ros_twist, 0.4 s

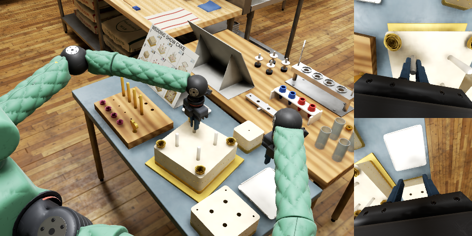R 701 -587 232, 1 0 -100, -35 -94 -1, 49. L 799 -207 151, 1 0 -100, -35 -94 0, 14. Base. Camera -151 -743 1151, 63 41 -66, 56 -83 1

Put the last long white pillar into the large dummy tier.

right_twist: {linear: {x: -0.001, y: 0.000, z: 0.001}, angular: {x: 0.00, y: 0.00, z: 0.00}}
right_gripper: {position: 0.049}
left_twist: {linear: {x: 0.001, y: 0.000, z: 0.000}, angular: {x: 0.00, y: 0.00, z: 0.00}}
left_gripper: {position: 0.036}
cmd_vel: {linear: {x: 0.000, y: 0.000}, angular: {z: 0.000}}
